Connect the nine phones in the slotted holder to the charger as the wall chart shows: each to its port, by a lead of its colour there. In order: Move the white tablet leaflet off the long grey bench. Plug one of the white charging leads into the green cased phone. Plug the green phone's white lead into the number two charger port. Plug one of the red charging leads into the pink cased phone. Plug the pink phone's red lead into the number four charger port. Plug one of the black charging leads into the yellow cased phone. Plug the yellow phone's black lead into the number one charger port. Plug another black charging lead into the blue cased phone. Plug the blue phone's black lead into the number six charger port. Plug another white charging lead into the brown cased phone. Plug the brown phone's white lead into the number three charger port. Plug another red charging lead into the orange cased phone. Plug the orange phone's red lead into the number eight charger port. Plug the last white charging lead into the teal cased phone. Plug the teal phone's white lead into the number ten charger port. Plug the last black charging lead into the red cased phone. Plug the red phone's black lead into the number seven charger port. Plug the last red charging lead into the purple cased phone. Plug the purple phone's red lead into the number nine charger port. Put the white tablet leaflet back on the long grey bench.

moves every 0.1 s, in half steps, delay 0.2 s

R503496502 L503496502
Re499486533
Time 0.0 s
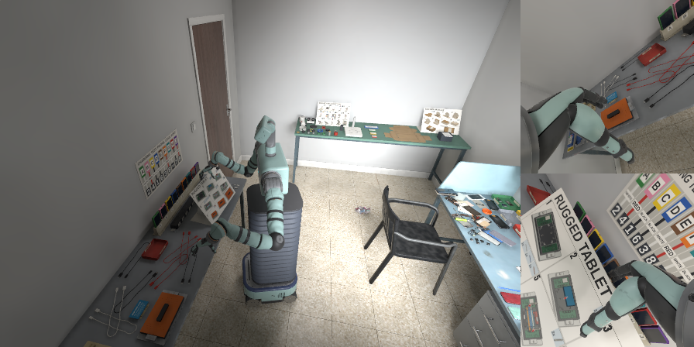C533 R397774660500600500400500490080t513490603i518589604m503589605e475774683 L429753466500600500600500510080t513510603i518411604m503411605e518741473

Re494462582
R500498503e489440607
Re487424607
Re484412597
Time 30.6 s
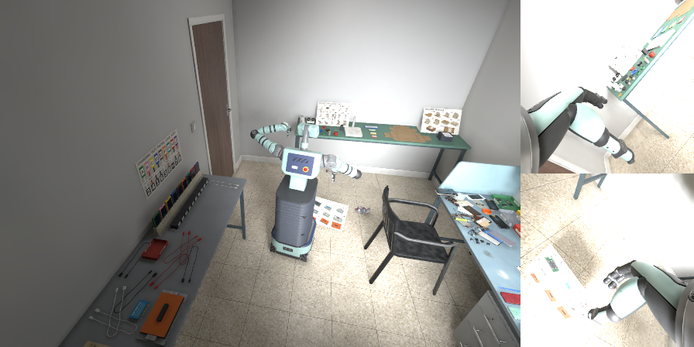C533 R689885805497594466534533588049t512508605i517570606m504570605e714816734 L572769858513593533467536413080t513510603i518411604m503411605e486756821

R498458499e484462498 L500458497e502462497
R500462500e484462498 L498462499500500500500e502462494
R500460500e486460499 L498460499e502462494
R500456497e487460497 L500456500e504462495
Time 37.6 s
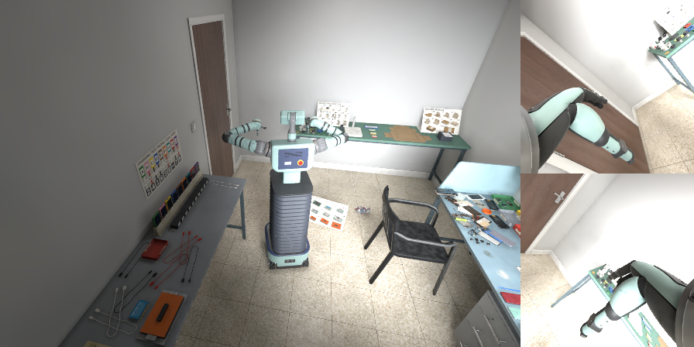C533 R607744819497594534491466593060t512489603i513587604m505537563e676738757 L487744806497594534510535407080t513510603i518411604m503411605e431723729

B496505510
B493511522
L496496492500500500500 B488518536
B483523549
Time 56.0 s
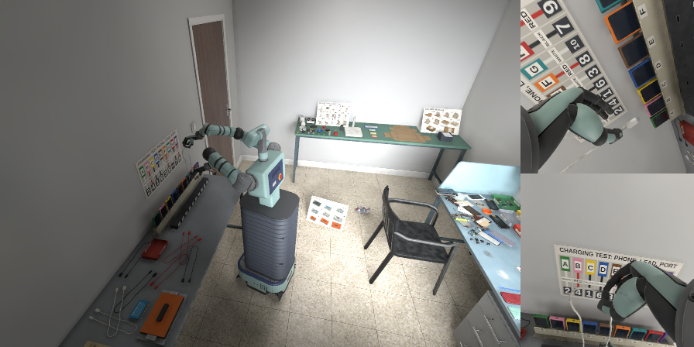C533 R370702648461577450413487547000t514534590i516545591m505538554e458702706 L373768649464531412593500462028t512481604i518440605m503441605e416703624

L486518469500486500500
L491510470
L497502482
hold
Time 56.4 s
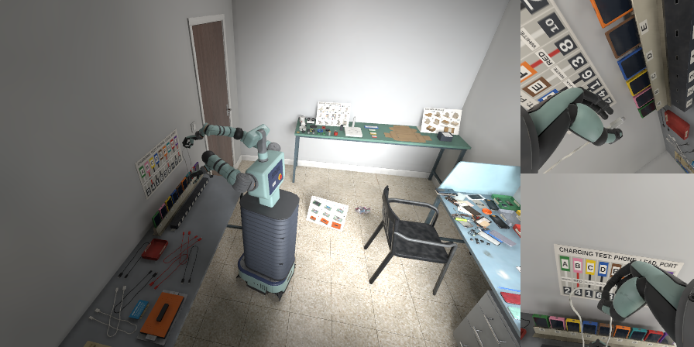C533 R370703648461577450413487547000t514534590i516545591m505538554e458703706 L369773644475530408596499473028t512481604i518440605m503441605e414707624

hold
hold
L503498500
hold
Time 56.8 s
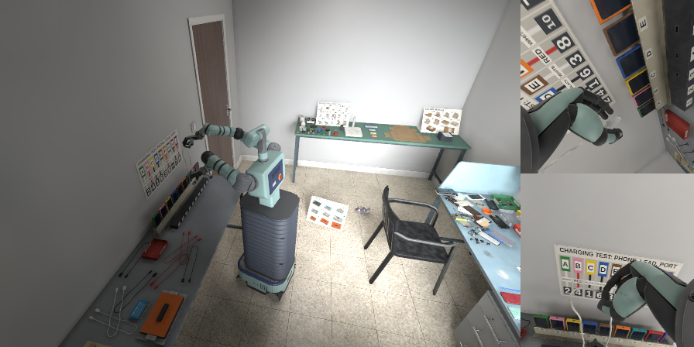C533 R370702648461577450413487547000t514534590i516545591m505538554e458703706 L369773642474531408596500473028t512481604i518440605m503441605e413707623

Lt500499500i500501500m500501500
L506496499t501495499i500504499
Lt500498500i500502500
L503496500t500496500i500504500m500504500
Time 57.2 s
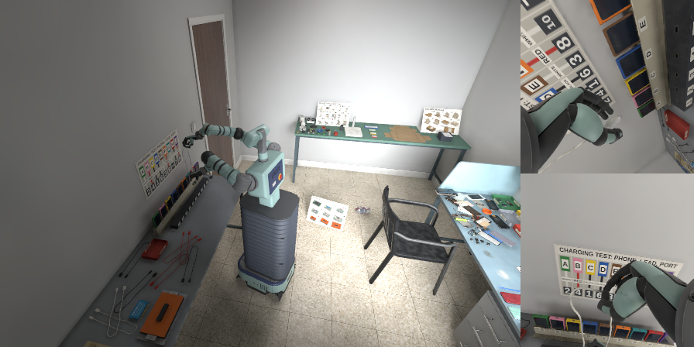C533 R370703648461577450413487547000t514534590i516545591m505538554e458703706 L369773642474531408596500473025t513480604i518442605m504441605e413707623

hold
Lt500497500i500504500m500504500
Lt500497500i500505500m500504500
Lt500497500m500504500
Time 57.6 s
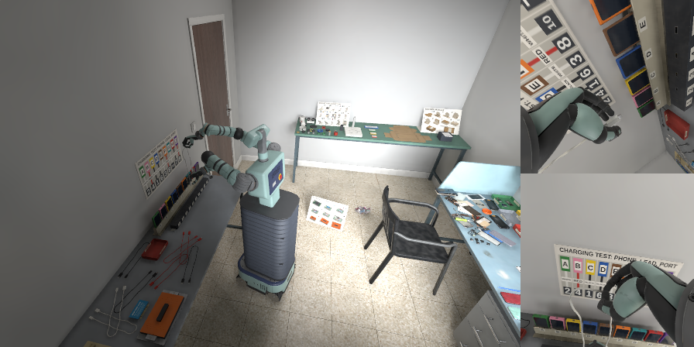C533 R370703648461577450413487547000t514534590i516545591m505538554e458703706 L369773642474531408596500473018t513476604i518446605m504445605e413707623

Lt500497500i500505500m500504500
Lt500497500i500505500m500504500
Lt500497500i500505500m500504500
Lt500497500i500505500m500504500
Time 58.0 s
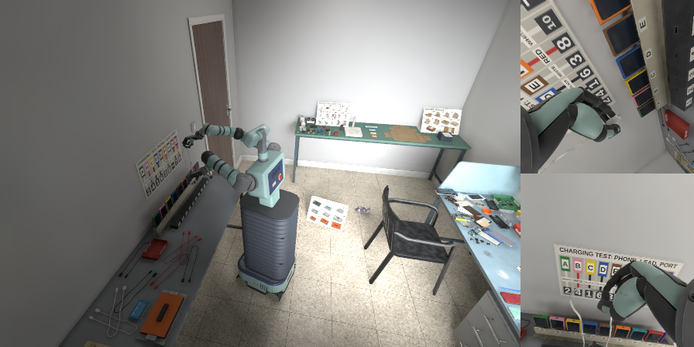C533 R370703648461577450413487547000t514534590i516545591m505538554e458703706 L369773642474531408596500473009t513472604i518451605m504450605e413707623

Lt500496500i500505500m500504500
Lt500501500i500501499m500504500
Lt500499500i500502499m500501500
Lt501491498i499506498m500501499
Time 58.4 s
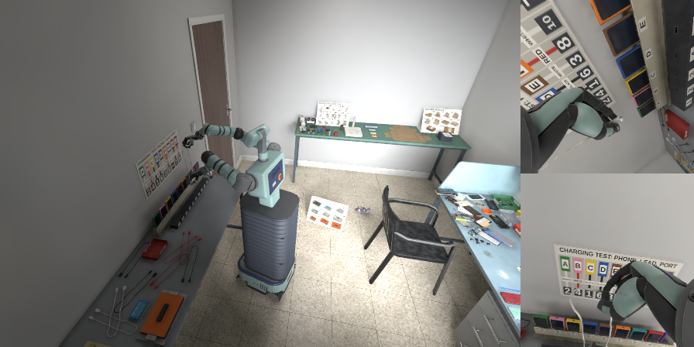C533 R370703648461577450413487547000t514534590i516545591m505538554e458703706 L369773642474531408596500473004t513472605i518455606m504454605e413707623

Lt501483494i499511496m500503498
Lt502480492i499514494m500505497
hold
Lm501507497 B501501502
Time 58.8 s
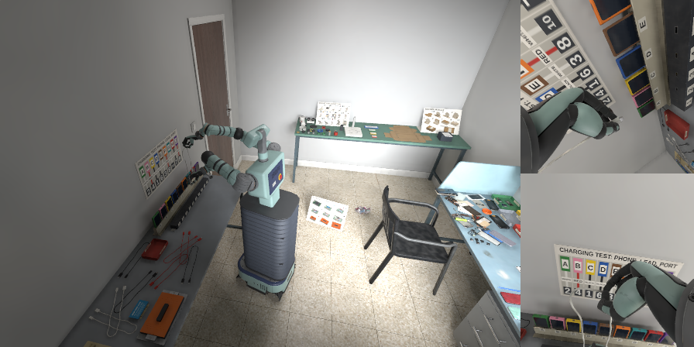C533 R370703648461577450413487547000t514534590i516545591m505538554e458703706 L369773642474531408596500473001t513469604i520456606m503454605e413707623

Li494511496 B505506512
Li494510496 B513514528
Lt502480492i494511495m500509496 B520523543
B525529555
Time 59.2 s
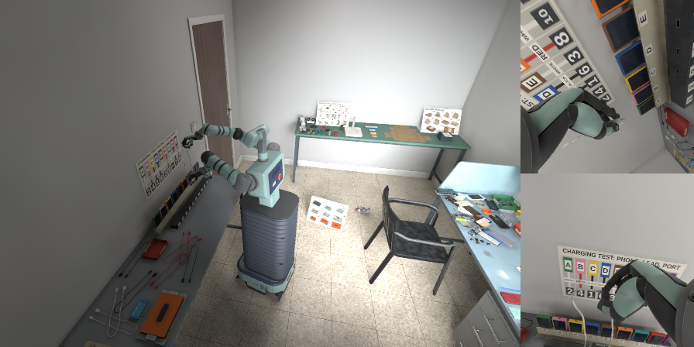C533 R368702642463577448411486544000t514534590i516545591m505538554e450703702 L367772636478530407597500477001t512470604i522459605m504453606e410707617

Li497512494 B527532559
B525530556
B521525547
B514516532
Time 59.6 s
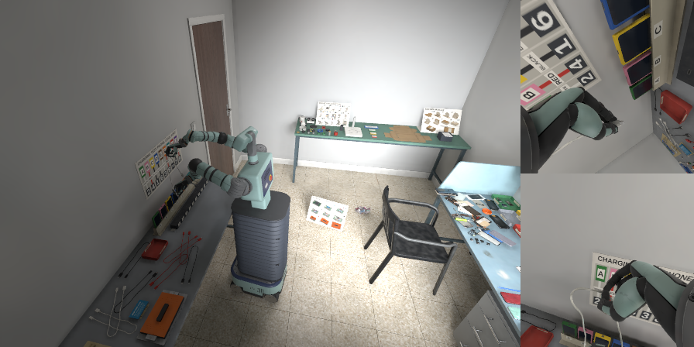C533 R347704608473578443405487528000t514534590i516545591m505538554e422703684 L347774602495531405600499494001t509470604i515458605m504454605e396707593

B506507514
hold
Lt505479492i501515493m500506497
hold
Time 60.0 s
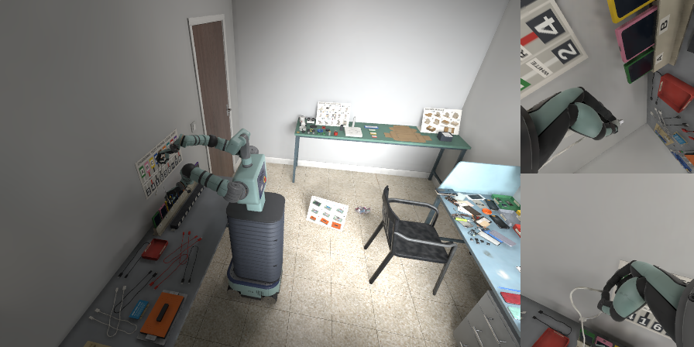C533 R345702597476577442403486522000t514534590i516545591m505538554e413702677 L346773591500531405600500500001t510470604i515458605m504455605e393706585

hold
hold
hold
hold
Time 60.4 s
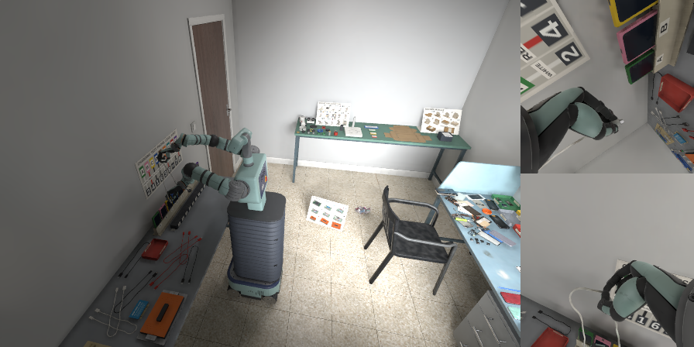C533 R344703597476577442403487522000t514534590i516545591m505538554e413703676 L345773591500531405600499500001t510471604i518458605m504454605e393707584

hold
hold
hold
hold
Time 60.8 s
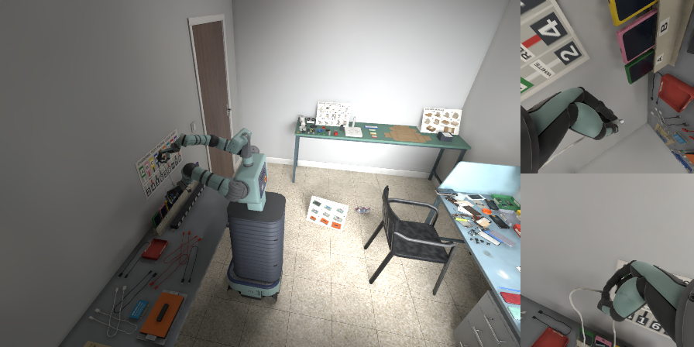C533 R345702598476577441403487522000t514534590i516545591m505538554e413703676 L345773592500531405600500500001t510471604i518459605m504454605e393707584

hold
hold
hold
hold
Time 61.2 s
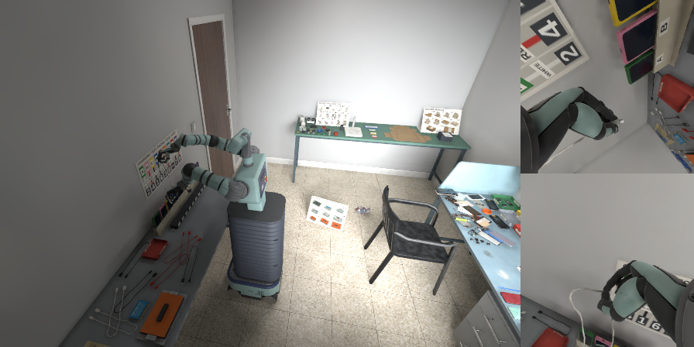C533 R345703597476577442403487522000t514534590i516545591m505538554e413703676 L345773591500531405600499500001t510471604i518459605m504454605e393707584

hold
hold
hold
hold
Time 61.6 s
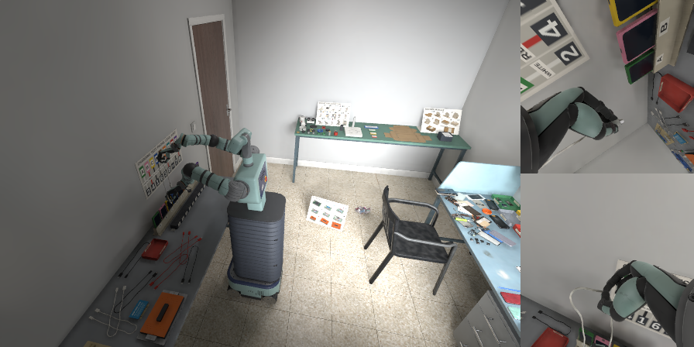C533 R345703598476577442403487522000t514534590i516545591m505538554e413703676 L345773591500531405600500500001t510471604i518459605m504454605e393707584

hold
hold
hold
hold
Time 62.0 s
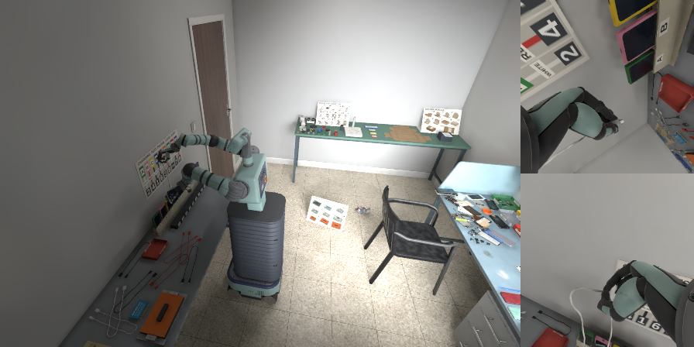C533 R345703597476577442403487522000t514534590i516545591m505538554e413703676 L345773591500531405600500500001t510471604i518459605m504454605e393707584

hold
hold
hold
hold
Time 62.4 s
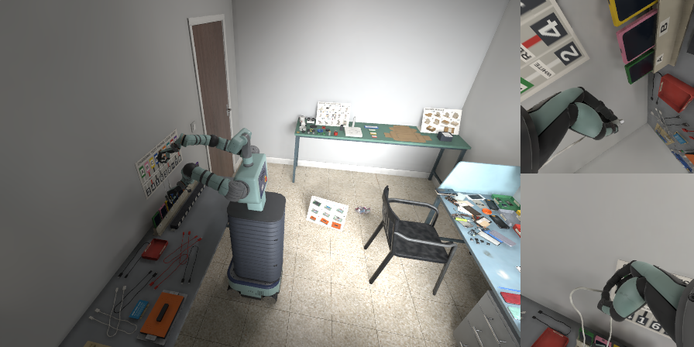C533 R345703597476577442403487522000t514534590i516545591m505538554e413703676 L345773591500531405600500500001t510471604i518459605m504454605e393707584

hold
R502510488497498498500 L490502497500504503500
R498526473495494493500 L474508494501506506500
R492546455493490489500 L456514491502510507500
R488560442493488487500 L442518487501516508500e476550460
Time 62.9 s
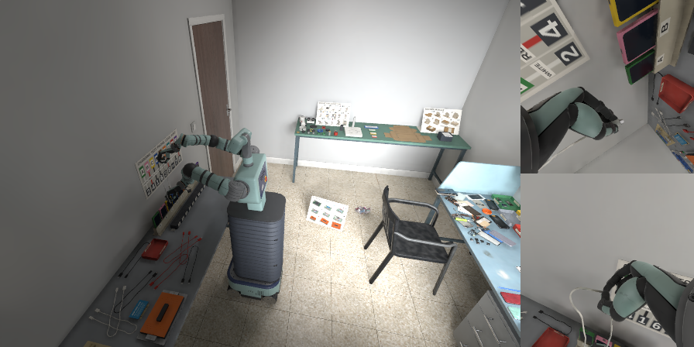C533 R345704596478577440403489521000t514534590i516545591m505538554e413705675 L343774591498531405600501498001t510471604i518459605m504454605e392709584

R488570432490486484500 L431524484501518511500e475560457
R489574427488484483500 L427526480503518512500
R491568434488484486500 L433524485503518512500
R494560447490488487500 L445522489503518510500
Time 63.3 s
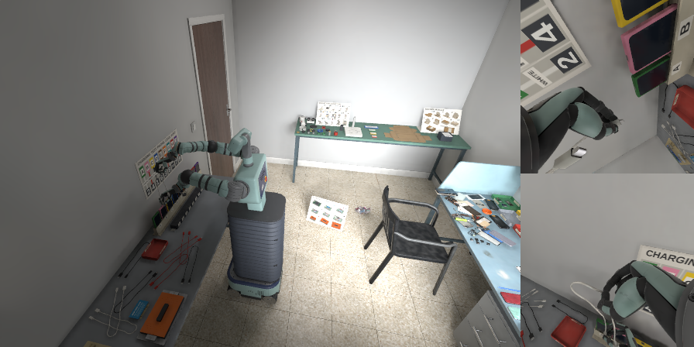C533 R342719582493574433401501512000t514534590i516545591m505538554e410714663 L329779589486531406599508488001t510471604i518459605m504454605e388720577

R497548465493492492500 L462524493502514507500
R501538480495496496500 L478528495501508506500e497548490
R502528491 L492532501
R504520498 L500530500
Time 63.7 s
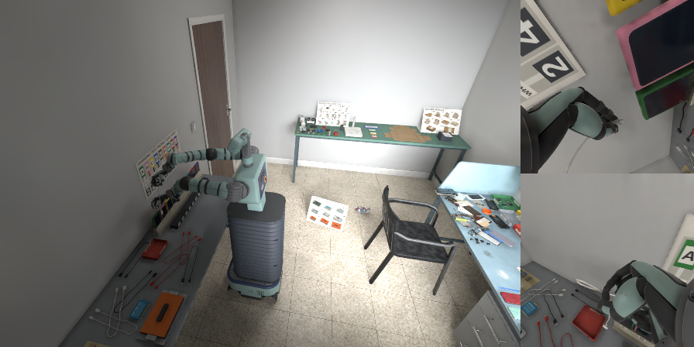C533 R340731572505570429401510503000t514534590i516545591m505538554e411719654 L318784586476532408597513479001t510470604i518459605m504454605e387726575

R505510504 L503516500
L504502501
L504498501
hold
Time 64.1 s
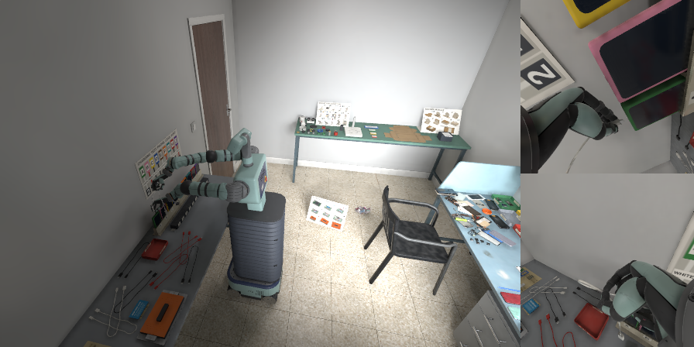C533 R340736570506570429401511503000t514534590i516545591m505538554e411722654 L316791586474532409596515478001t510470604i518459605m504454605e387733575

hold
hold
R505488504 L508486499
R506478505 L518474494
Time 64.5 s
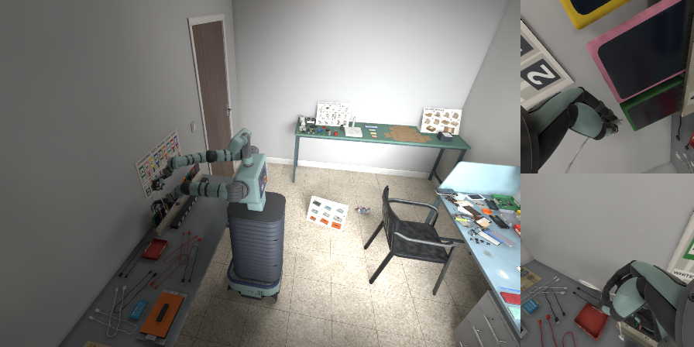C533 R340736570506570429401511503000t514534590i516545591m505538554e411722654 L316791586474532409596515477001t510470604i518459605m504454605e387733575

R512466507 L538474484498500496500
R520456511 L557478476498500493500
R526442516 L579478465497498490500
R528432520 L594476455497496488500e501440460
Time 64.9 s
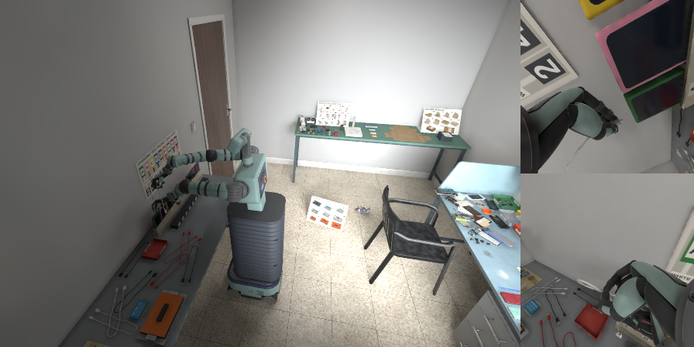C533 R341731571505570428401511503000t514534590i516545591m505538554e411719656 L322787584474532409596513477001t510470604i518459605m504454605e386725569

R526432518 L596476456494496488500e506438469
R525436517 L590478461496496489500
R519450515 L568482469496496492500
R514468511 L546486480497496495500
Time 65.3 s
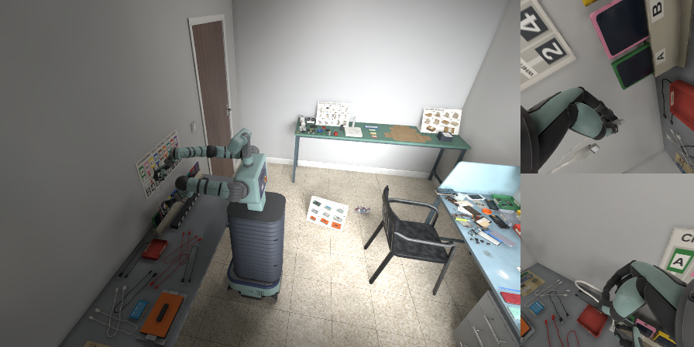C533 R346717575505570429401510503000t514534590i516545591m505538554e411712660 L341783574476532408597504476001t510470604i518459605m503454605e386711561

R508482506500498500500 L525492491498496496500
hold
hold
hold
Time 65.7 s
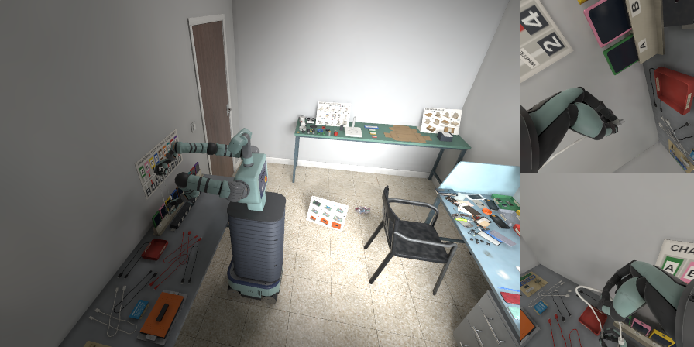C533 R348712576506570429401511502000t514534590i516545591m505538554e412710660 L349781570479531407597500478001t510470604i518459605m503454605e387708560

hold
hold
hold
L503496502i498515492
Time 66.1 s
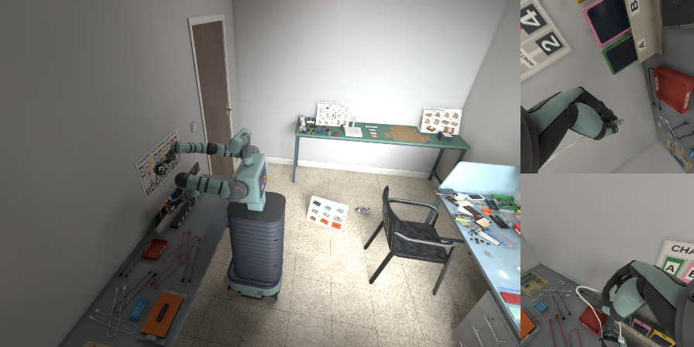C533 R348712576506570429401511502000t514534590i516545591m505538554e412710660 L349781570479531407598500478001t510470604i518459605m503454605e387708560

hold
hold
Lt505482494i498513494m500506498
Lt502492498i499505498m500502499
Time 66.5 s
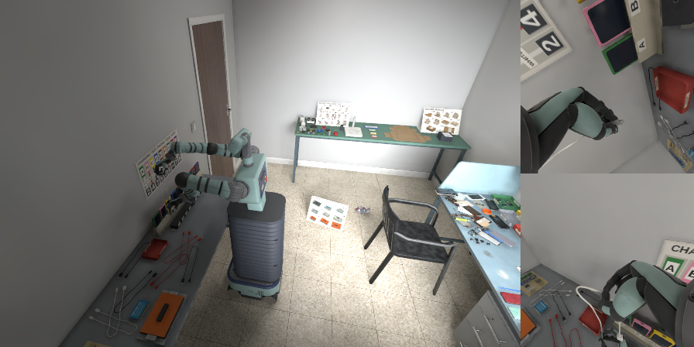C533 R348712576506570429401511502000t514534590i516545591m505538554e412710660 L349781570479531407598500478001t509471604i518460605m503454605e387708560

Lt500501500i500499500m500500499
Li500499500m500499500
Lt500501500i500498500m500498500
Lt500502500i500498500m500497500
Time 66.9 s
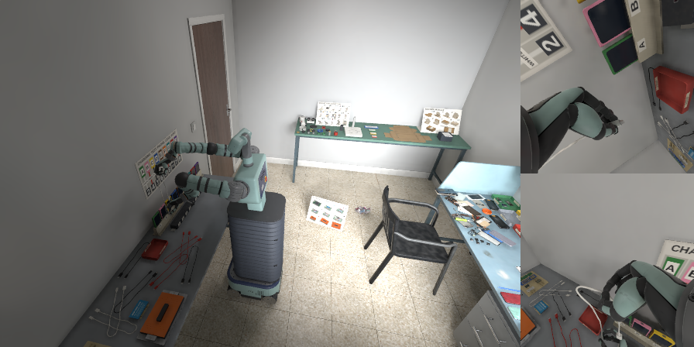C533 R348712576506570429401511502000t514534590i516545591m505538554e412710660 L349781570479531407598500478004t509472605i518458605m503453605e387708560

Lt501504500i500495500m500495500
Lt502509500i500486500m500491500
Lt503508500i500485500m500490500
Lt502504500
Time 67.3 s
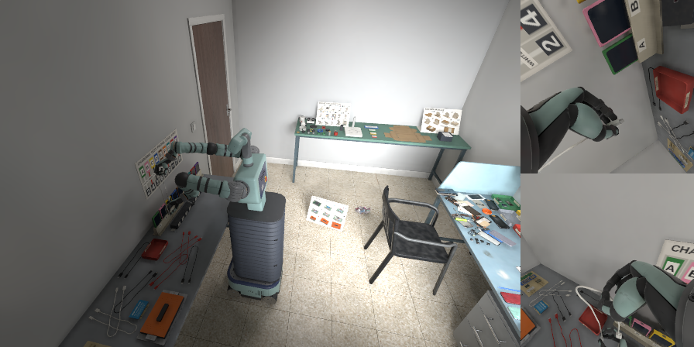C533 R348712576506570429401511502000t514534590i516545591m505538554e412710660 L349781570479531407598500478011t509475605i518454605m503449605e387708560

Lt502501500
hold
hold
hold
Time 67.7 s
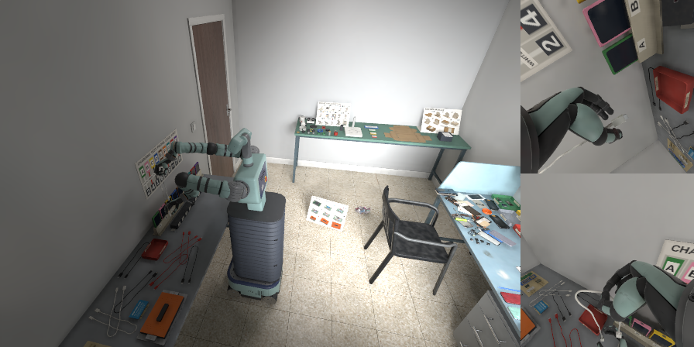C533 R348712576506570429401511502000t514534590i516545591m505538554e412710660 L349781570479531407598500478028t512481605i518441605m503441605e387708560

hold
hold
L503496502
L504492511
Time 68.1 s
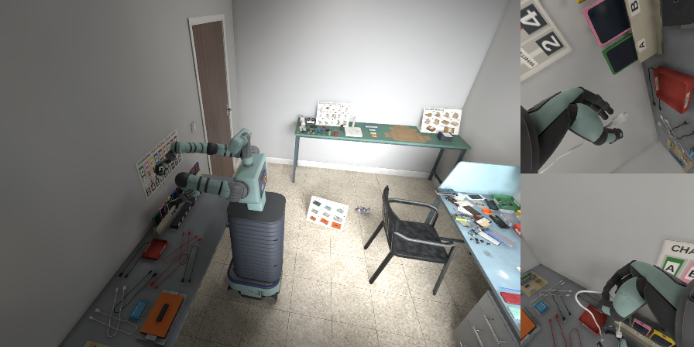C533 R348712576506570429401511502000t514534590i516545591m505538554e412710660 L349781570479531407598500478028t513481605i518441605m503440605e387708560

L507486521
L510480526
L509474527
L507464523
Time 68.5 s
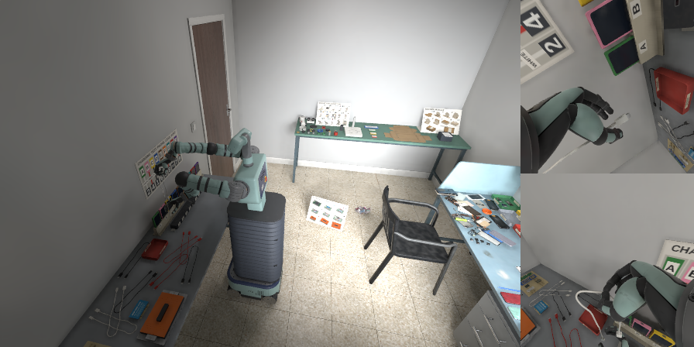C533 R348712576506570429401511502000t514534590i516545591m505538554e412710660 L350779573479531407598500478028t513481605i518441605m503440605e388706563

L506456518
L505456509
L505462504
L503476502
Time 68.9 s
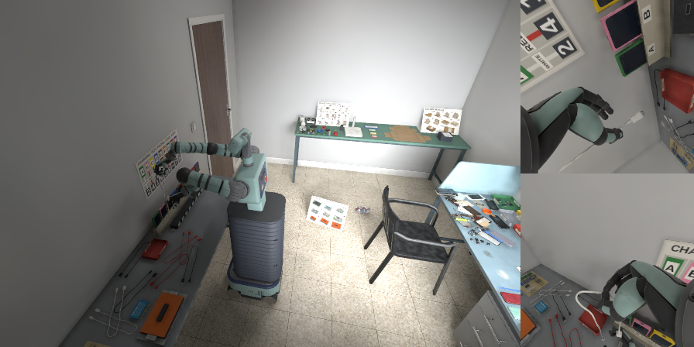C533 R348712576506570429401511502000t514534590i516545591m505538554e412710660 L351772577479531407598500478028t513481605i518441605m503440605e390700564

hold
hold
hold
hold
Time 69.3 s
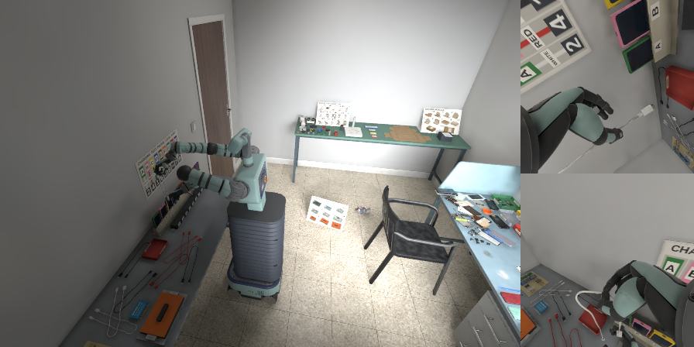C533 R348712576506570429401511502000t514534590i516545591m505538554e412710660 L351768578479531407598500478028t513481605i518441605m503440605e391698564

L501518496500484500500
L497538490500468500500
L494550488500462500500e485554534
L493552487500464500500e488558528
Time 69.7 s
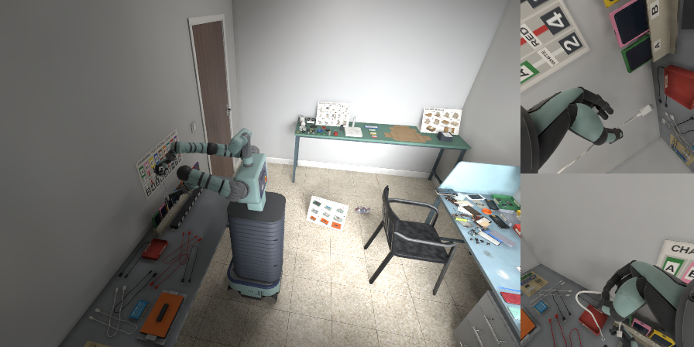C533 R348712576506570429401511502000t514534590i516545591m505538554e412710660 L351771577487531406599500487028t513481605i518441605m503440605e390702568

L495544481500478500500e488550508
L497530478
L502516484
L504502495
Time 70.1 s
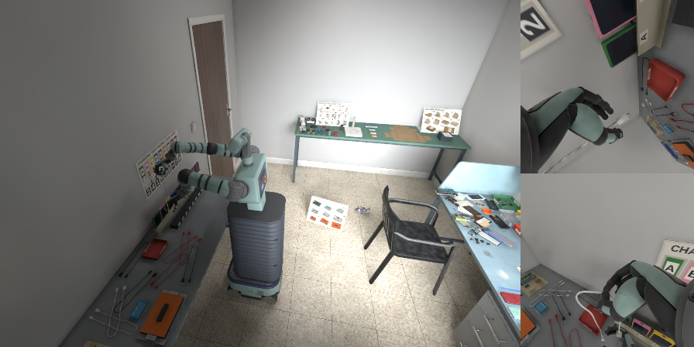C533 R348712576506570429401511502000t514534590i516545591m505538554e412710660 L349782573508531405600500508028t513481605i518441605m503440605e388712570

hold
hold
hold
L502496501
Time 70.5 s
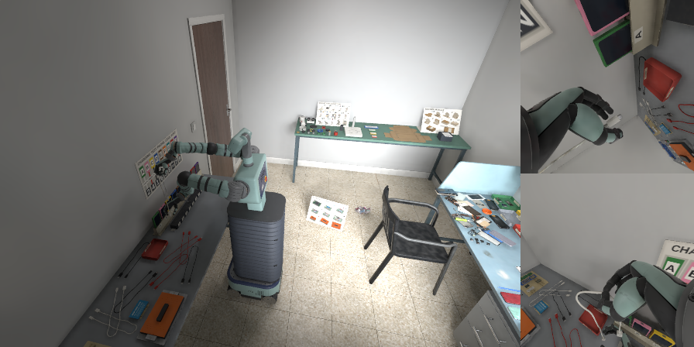C533 R348712576506570429401511502000t514534590i516545591m505538554e412710660 L349784571507531405600500508028t513481605i518441605m503440605e387712570

hold
L500496500
hold
hold
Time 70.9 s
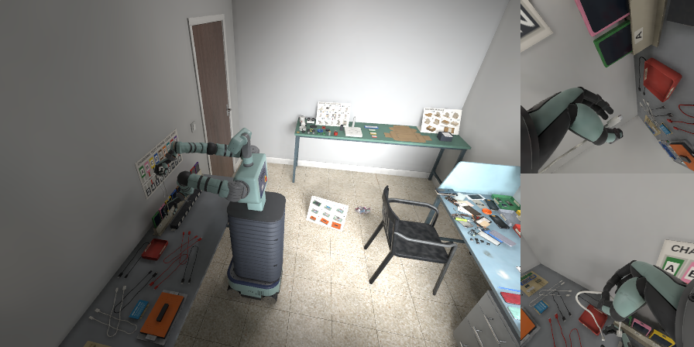C533 R348712576506570429401511502000t514534590i516545591m505538554e412710660 L349784572507531405600500508028t513481605i518441605m503440605e387712570

hold
L503496500t500497500m500501500
L502498497t501492498i499503499m500502499
L501498496t500497500i500502500m500503500
Lt500496499m500501500
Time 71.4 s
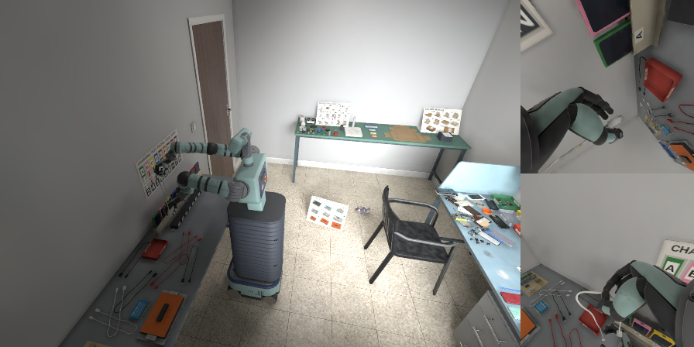C533 R348712576506570429401511502000t514534590i516545591m505538554e412710660 L349784571507531405600500508026t513480605i518441605m503441605e387712569

L503496500t500491498i500505499m500503499
L503496500t500498500i500503500m500504500
Lt500499501i500503500m500504500
Lt500501502i500502501m500504501
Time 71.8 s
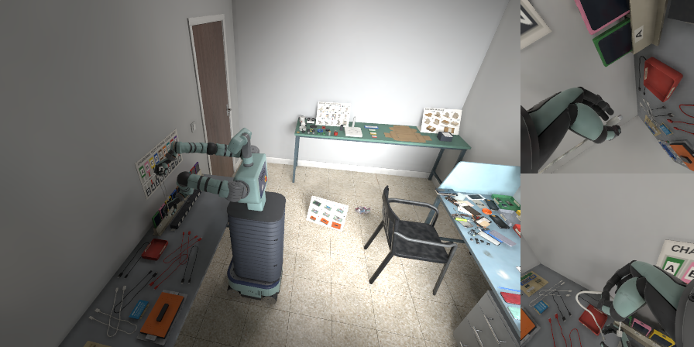C533 R348712576506570429401511502000t514534590i516545591m505538554e412710660 L349784570507531405600500508015t513472603i518445604m503444605e387712569

Lt500498500i500503500m500505500
Lt500496500i500504500m500505500
Lt500495500i500504500m500505500
Li500504500m500505500
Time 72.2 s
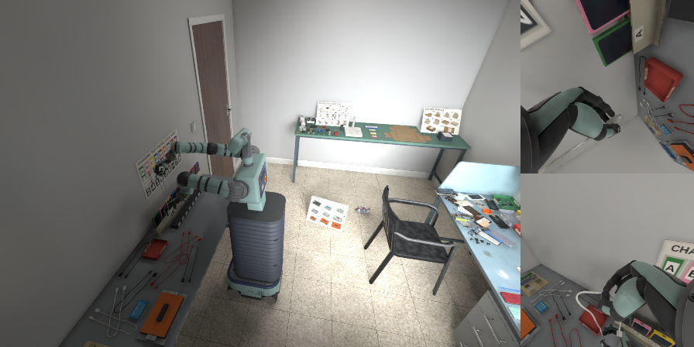C533 R348712576506570429401511502000t514534590i516545591m505538554e412710660 L349784570507531405600500508010t513472604i518448605m503449605e387712569

Lt500496500i500504500m500505500
Lt499500500i500505500m500501500
Lt500493498i500503499m500502499
Lt501485494i499506497m501504497
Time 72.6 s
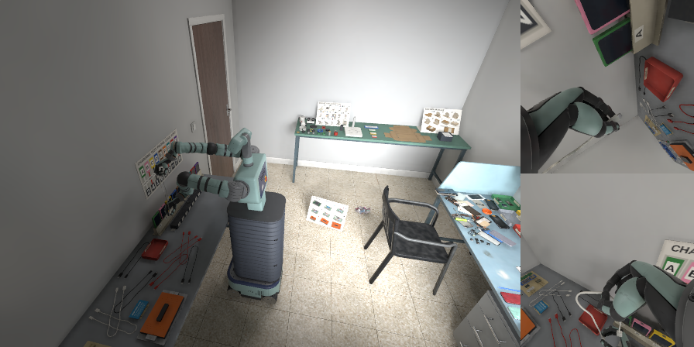C533 R348712576506570429401511502000t514534590i516545591m505538554e412710660 L349784570507531405600500508004t513469605i518452606m503454606e387712569

Lt503479491i499509495m501507496
Lt502481492i499510496
Li499511495
R500502500 L493496505500502500500
